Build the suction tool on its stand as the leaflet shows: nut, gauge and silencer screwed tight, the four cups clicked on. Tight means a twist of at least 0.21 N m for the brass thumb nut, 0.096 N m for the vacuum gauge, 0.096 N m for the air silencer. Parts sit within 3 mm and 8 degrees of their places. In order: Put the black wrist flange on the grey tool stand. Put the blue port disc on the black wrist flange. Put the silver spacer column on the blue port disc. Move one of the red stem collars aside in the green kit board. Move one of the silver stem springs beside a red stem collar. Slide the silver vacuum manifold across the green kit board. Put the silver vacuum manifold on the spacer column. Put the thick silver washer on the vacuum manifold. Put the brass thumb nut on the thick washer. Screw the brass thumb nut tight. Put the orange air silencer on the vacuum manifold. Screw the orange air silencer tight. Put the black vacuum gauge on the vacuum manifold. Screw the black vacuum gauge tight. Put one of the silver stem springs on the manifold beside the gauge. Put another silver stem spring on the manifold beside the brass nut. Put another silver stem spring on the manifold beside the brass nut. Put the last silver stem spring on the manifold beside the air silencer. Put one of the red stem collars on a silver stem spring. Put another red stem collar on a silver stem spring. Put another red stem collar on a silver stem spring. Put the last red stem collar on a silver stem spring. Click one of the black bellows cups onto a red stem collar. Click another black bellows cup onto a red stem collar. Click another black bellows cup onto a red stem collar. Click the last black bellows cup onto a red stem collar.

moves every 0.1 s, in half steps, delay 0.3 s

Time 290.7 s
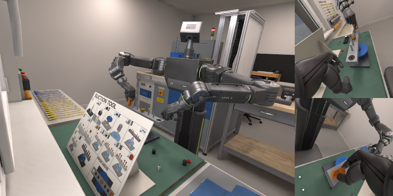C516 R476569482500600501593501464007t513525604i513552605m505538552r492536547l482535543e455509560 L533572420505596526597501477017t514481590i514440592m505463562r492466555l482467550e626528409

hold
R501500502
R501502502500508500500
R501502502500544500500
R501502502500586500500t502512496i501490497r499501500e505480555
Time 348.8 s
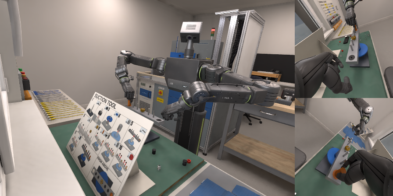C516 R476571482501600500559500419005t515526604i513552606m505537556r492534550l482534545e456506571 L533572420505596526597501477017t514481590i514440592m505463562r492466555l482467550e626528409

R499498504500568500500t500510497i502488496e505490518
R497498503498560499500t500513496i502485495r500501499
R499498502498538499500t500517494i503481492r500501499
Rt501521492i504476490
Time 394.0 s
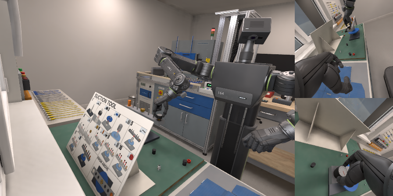C516 R520572434501600499401501490015t511520604i512558605m506536555r492534549l482534544e524498504 L600572368505596526597501478017t514481590i514440592m505463562r492466555l482467550e693528358

hold
R502498501t503509498i501492498
Rt500502500i500499500
Rt500499500i500501500
Rt500499500i500501500
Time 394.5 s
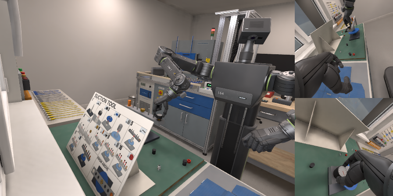C516 R520572434501600499400500493016t511519604i512558605m506537553r491535548l482535543e524497502 L600572368505596526598501478017t514481590i514440592m505463562r492466555l482467550e693528358

Rt500498500i500502500
Rt500497500i500502500
Rt501496500i500505500m500499503r500500502l500500501
Rm500499506r500498503l501498502
Rt502498500i501503500m500499507r500499505l500499504
Rl500499503
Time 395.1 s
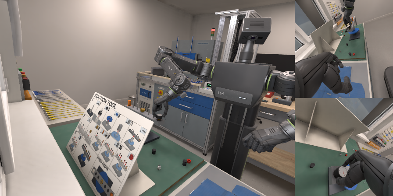C516 R520572434500600499400500493020t511516604i512561605m506537553r491535548l482535543e524497502 L600572368505596526598501478017t514481590i514440592m505463562r492466555l482467550e693528358

Rt501500500m499500504r500500503
Rl500500501
R499498502500484500500r500500502l500500501e502490507
R499500502500446500500e502486538
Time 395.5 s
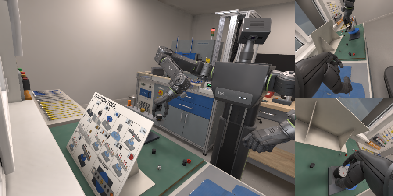C516 R520572434501600499400500493025t512513604i513565605m506536559r491534552l482533547e524497502 L600572368505596526598501478017t514481590i514440592m505463562r492466555l482467550e693528358

R501500502500408500500l501500501e497506578
R503500503498384499500r500500501l501500501e491548614
R501498504498374499500l501500501e494564619
R498498506498372499500l500500501e501558610
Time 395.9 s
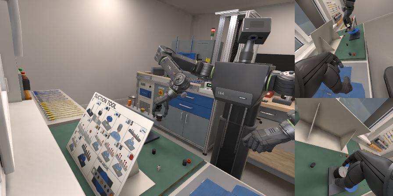C516 R520572434501600500401501484025t513514604i513565605m505536562r491534554l481533548e524496504 L600572368505596526597501478017t514481590i514440592m505463562r492466555l482467550e693528358

R496496505498372501500l500500501
R499496504496374501500
R498496499496378501500e503522528
R498496499494380498500
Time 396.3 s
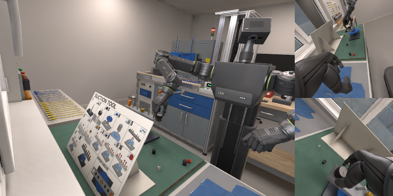C516 R520572434502600501426502433025t513514604i513565605m505536562r491534555l482533549e523503521 L600572368505596526598501478017t514481590i514440592m505463562r492466555l482467550e693528358

R498496499494386498500
R500496500495416496500
R502496499495452496500
hold
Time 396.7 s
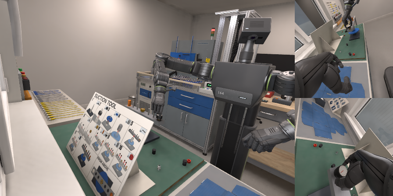C516 R520572434500600503496503400025t513514604i513565605m505536562r491534555l482533550e524507528 L600572368505596526598501478017t514481590i514440592m505463562r492466555l482467550e693528358

hold
hold
hold
Rt500505500i500495500
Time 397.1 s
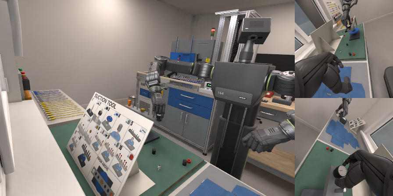C516 R520572434501600500532500405025t513514604i513565605m505536562r491534555l482533550e523511526 L600572368505596526597501478017t514481590i514440592m505463562r492466555l482467550e693528358

R501498502
Rt500505500i500495500
Rt500504500i500495500
Rt500504500i500495500
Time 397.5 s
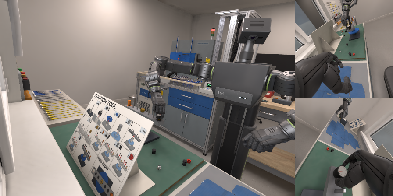C516 R520572434501600500533500405021t513516604i513563605m505536562r491534555l482533550e523511526 L600572368505596526598501478017t514481590i514440592m505463562r492466555l482467550e693528358

Rt500502499i500497499
Rt501508498i501491498m500501499r500500498l500500499
Rt501513497i501486496m501500497l500500498
Rt501514497i501485496r500500497l501500498
Rt501515497m500500497l501501498
R499498502501520502500i502485496m500500497r500500498l501501498
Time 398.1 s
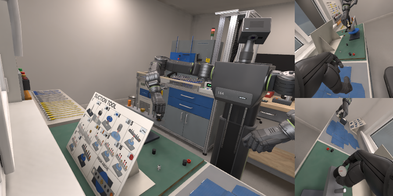C516 R520572434501600500533500405016t513519604i513559605m505536561r491534555l482533549e523511526 L600572368505596526598501478017t514481590i514440592m505463562r492466555l482467550e693528358

R499498502501558502500r500500498
R501500502502592501500m500500497r500500498l500500498e507482521
R501500502500612500500
R501500502498622499500m500500498r500500498l500500498
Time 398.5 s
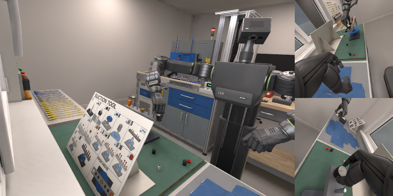C516 R520572434501600501528501404015t513520604i512559605m505536557r492534552l482534546e523511526 L600572368505596526598501478017t514481590i514440592m505463562r492466555l482467550e693528358

R499498502498626501500
R499498502497630503500m500501498r500501498l500501498
R500498500497630503500e486496422
R502498501497632503500e490470393
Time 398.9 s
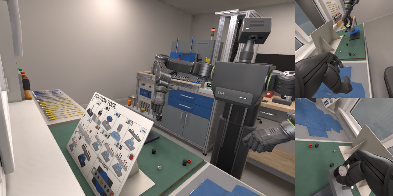C516 R520572434502600502467502405014t512521604i512559605m505536555r492534550l482534544e524508529 L600572368505596526598501478017t514481590i514440592m505463562r492466555l482467550e693528358

R502498501499630502500e503432370
R499498502501616502500r500501499e513420371
R499498502501578502500
hold
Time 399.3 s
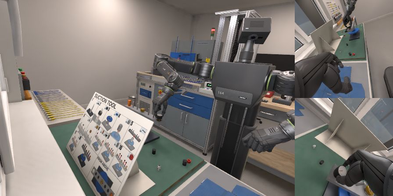C516 R520572434502600499413501451015t512520604i512559605m505537553r492534548l482535543e522507519 L600572368505596526597501478017t514481590i514440592m505463562r492466555l482467550e693528358

hold
R501498504502504501500
hold
hold
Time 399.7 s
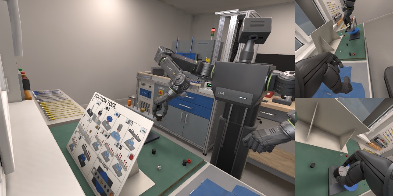C516 R520572434501600498400500492015t511520604i512558605m505537553r492535547l482535543e524498504 L600572368505596526597501478017t514481590i514440592m505463562r492466555l482467550e693528358

Rt501513497i502487497r500501499
Rt501505499i501495499
Rt500499500i500501500r500499500
Rr500499501
Rt500498500i500501500
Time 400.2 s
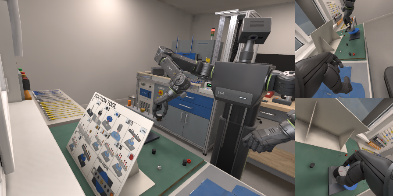C516 R520572434500600499400500493015t512520605i512558605m505537553r492535547l482535543e524497503 L600572368505596526598501478017t514481590i514440592m505463562r492466555l482467550e693528358

Rt500498500i500502500
Rt500495500i500504500
Ri500505500m500499504r500500503l501498502
Ri500503500m500499506r500499503l500498504
Rm500499506l500499503
Rt501500500m500500505r500499505l500500502
Rm500500504l500500501
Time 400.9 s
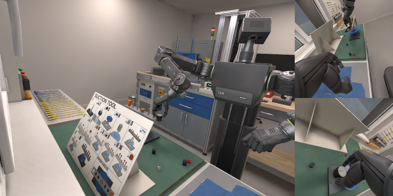C516 R520572434500600499400500493024t512514605i512565605m505537555r492535549l482534544e524497503 L600572368505596526598501478017t514481590i514440592m505463562r492466555l482467550e693528358

R499500502500498500500l500500501e503492497
R499500502500468500500l500500501e503486519
R499498502500428500500r500500501l500500501
R501498502500394500500l500500501e493526600
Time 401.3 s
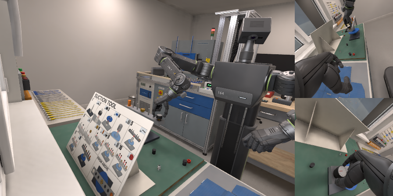C516 R520572434500600499400500493025t512513605i512565605m505536561r492533554l482533547e524497503 L600572368505596526598501478017t514481590i514440592m505463562r492466555l482467550e693528358

R503498505498376499500l500500501e493558623
R501498504498372499500l501500502e498562620
R499498504498370499500e504554599
R499498504498372499500
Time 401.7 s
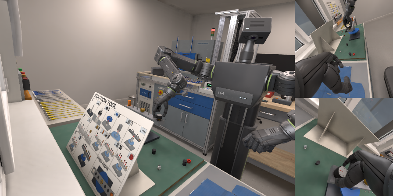C516 R520572434501600500411501455025t513514605i512565605m505536562r492533555l482533548e524497510 L600572368505596526597501478017t514481590i514440592m505463562r492466555l482467550e693528358

R499498502496376501500
R498496499494380500500e500524515
R497496497494380500500
R499494498494398498500
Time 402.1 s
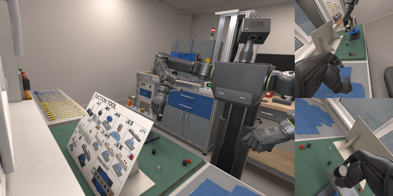C516 R520572434502600503463503407025t513514605i512565605m505536562r492533555l482533550e524505526 L600572368505596526598501478017t514481590i514440592m505463562r492466555l482467550e693528358

R502496499495434496500
hold
R504498501498490499500
hold
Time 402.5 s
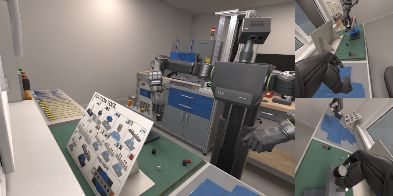C516 R519572434500600502525501403025t513514605i512565605m505536562r492533555l483533550e524509527 L600572368505596526598501478017t514481590i514440592m505463562r492466555l482467550e693528358

hold
Rt500503500i500497500
R499500502t500505500i500495500
R499500504t500505500i500495500
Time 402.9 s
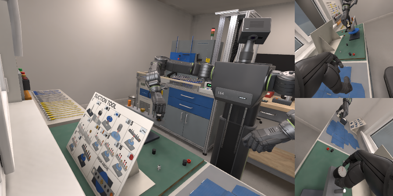C516 R520572434501600500533500406025t513514605i512565605m505536562r492533555l483533550e523511526 L600572368505596526597501478017t514481590i514440592m505463562r492466555l482467550e693528358

Rt500505500i500495500
Rt500505500i500495500
Rt500505500i500499500
Rt500505499i501493499
Rt501510497i502488497m500500498r500500498l500500498
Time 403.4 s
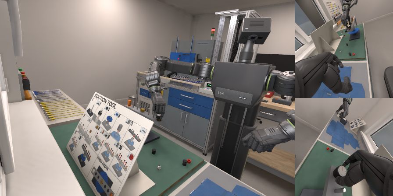C516 R520572434501600500533500406018t513518605i512561606m505536562r492533555l483533550e523511526 L600572368505596526597501478017t514481590i514440592m505463562r492466555l482467550e693528358

Rt501514496i502483495m500500497
Rr500500497
R501498502500506500500t500515496i502483495m500500497l500500498
R501498502500540500500i503484496m500500497r500500498
R501500502500576500500r500500498l501500498
R501500502500606500500t501515496m500500497r500500498l501501498e506484516
R503500503500616500500
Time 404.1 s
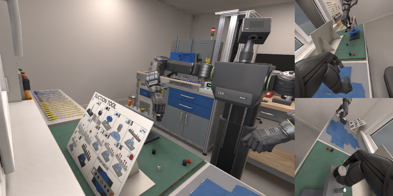C516 R520572434501600500532500405015t513520604i512559605m506536559r492533553l482533547e523511526 L600572368505596526598501478017t514481590i514440592m505463562r492466555l482467550e693528358

R502498501498624499500m500500497r500500498l500500498
R500498500498628501500
R500498500497630503500t504514497m500501498r500501498l499500498e487498434
R500498500497630503500e488480408
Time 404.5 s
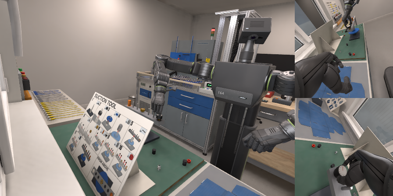C516 R520572434501600502476502403014t511521604i514559605m506536555r492533550l483534545e524509529 L600572368505596526598501478017t514481590i514440592m505463562r492466555l482467550e693528358

R500498500499630502500e496446381
R500498500499628502500e509420361
R499498502501598502500t504516496i501485496m500501500r499501499l500501500e515426384
R499498502503558505500
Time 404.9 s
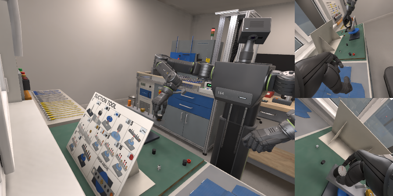C516 R520572434502600499418501443015t512520604i514558605m506537553r492534548l482534543e523508521 L600572368505596526597501478017t514481590i514440592m505463562r492466555l482467550e693528358

hold
R499498502502508501500
hold
hold
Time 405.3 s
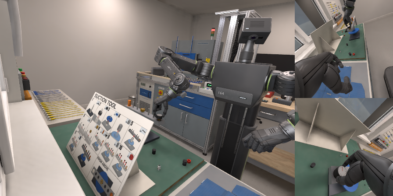C516 R520572434500600499400500491016t512520605i513558605m506538553r491535548l481535543e524497504 L600572368505596526597501478017t514481590i514440592m505463562r492466555l482467550e693528358

hold
Rt502510498i501491498r500501500
Rt500502500i500499500r500501500
Rt500499500i500501500r500499500
Rt500499500i500502500r500499500
Rt501499500
Rt501498500i500503500
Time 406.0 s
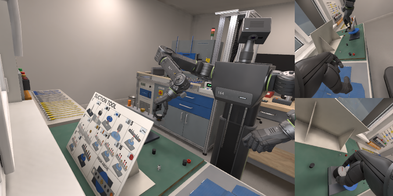C516 R520572434500600499400500493016t512519605i513558605m506538553r491536547l481535543e524497503 L600572368505596526598501478017t514481590i514440592m505463562r492466555l482467550e693528358

Rt501495500i500505500m500499503r500500502l500500501
Rt500496500m500499506r500499503l500499503
Rt500498500i500503500m500498506
Rm500499506r500499505l501499504
hold
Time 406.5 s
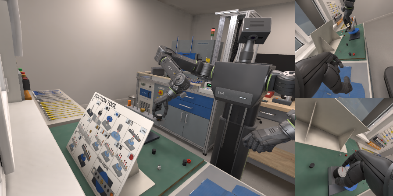C516 R520572434500600499400500493024t513514605i512563605m506538554r491535549l481535543e524497502 L600572368505596526598501478017t514481590i514440592m505463562r492466555l482467550e693528358

Rl500500502
R501500502500486500500m500501501r500500502l500500501e502492507
R501500502500448500500l500500501e501488540
R501500502500410500500m500500501e497506580
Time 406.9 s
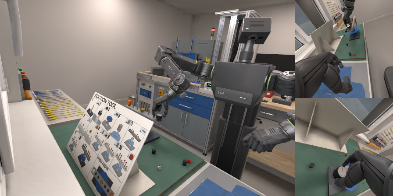C516 R520572434500600499400500493025t513513605i512565605m506536561r492533554l482533548e524497503 L600572368505596526597501478017t514481590i514440592m505463562r492466555l482467550e693528358

R503498503500384500500l500500501e491546616
R501498504498374499500e494564619
R499498504498370499500e500562612
R497498503498370499500
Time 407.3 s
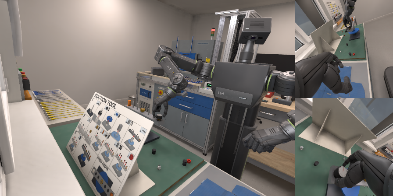C516 R520572434501600500404501471025t513513605i512565605m506537562r492533555l482533549e524496507 L600572368505596526597501478017t514481590i514440592m505463562r492466555l482467550e693528358

R499496504496374499500
R498494501496378501500e503524528
R498494499494380500500
R499496498494386498500
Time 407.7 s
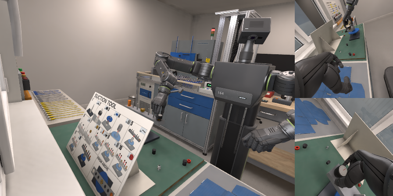C516 R520573434502600503455503411025t513513605i512565605m506536562r492533555l482533549e524504525 L600572369505596526598501478017t514481590i514440592m505463562r492466555l482467550e693528358

R501496498494416498500
R502496499495452496500
hold
R502498501498494499500
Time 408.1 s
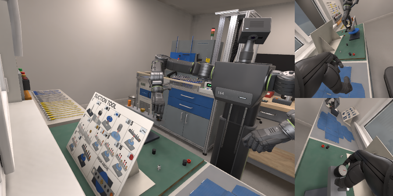C516 R519572434500600502519502402025t513513605i512565605m506536562r492533555l482533549e524509528 L600572368505596526598501478017t514481590i514440592m505463562r492466555l482467550e693528358

hold
hold
hold
R501498502t500506500i500495500l501499501
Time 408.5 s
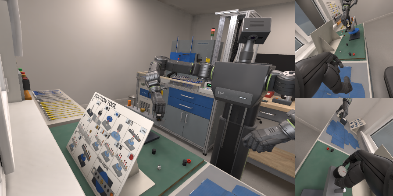C516 R520572434501600500533500406025t513513605i512565605m506536562r492533555l482533549e523511526 L600572368505596526597501478017t514481590i514440592m505463562r492466555l482467550e693528358

hold
Ri500494500
Rt500506500i500494500
Rt500504499i500496499
Rt501509498i502491498m500500498r500501499l500501498
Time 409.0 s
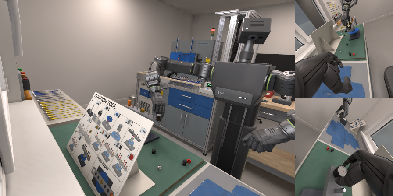C516 R520572434501600500533500406020t513517605i512561605m506536562r492533555l482533550e523511526 L600572368505596526598501478017t514481590i514440592m505463562r492466555l482467550e693528358

Rt501514496i502485496m500500497r500500497l500500498
Rt501515496i502485496l501500498
Rt501515496i502484496m500500497r500500498l501500498
Rm500500497r500500498
R501498502500522500500r500500498l500500498
R501500502502558501500m500500497r500500498l500500498
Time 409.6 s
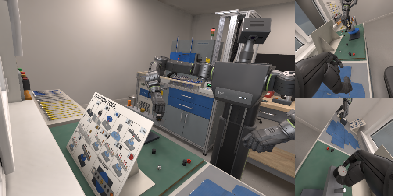C516 R520572434501600500533500406015t512520604i513559605m506536560r492533553l482533548e523511526 L600572368505596526597501478017t514481590i514440592m505463562r492466555l482467550e693528358

R501500502502594501500e507480521
R503500503500612500500m500500497r500500498l500500498
R502500501498622499500
R500500500498626501500
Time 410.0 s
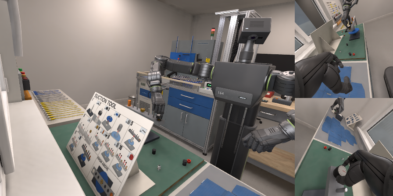C516 R519572434501600501516501401015t513521604i513559605m506536556r492533551l482533546e524510527 L600572368505596526598501478017t514481590i514440592m505463562r492466555l482467550e693528358

R500498500498628501500t503514497m500501499r500501499l500501499
R500498500497630503500e487494420
R500500500499630504500e489474397
R502500499499630502500e500442371
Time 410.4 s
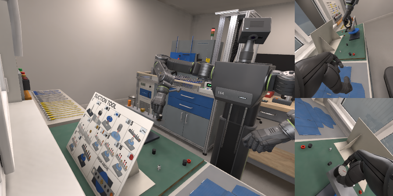C516 R520572434502600501459502409014t512521604i513560605m506536554r492533549l482533544e524508528 L600572368505596526598501478017t514481590i514440592m505463562r492466555l482467550e693528358

R500500500501616502500t502516496r500501499l500501499e511426370
R500498500501578502500
hold
R499500502501514502500t504516496r499501499
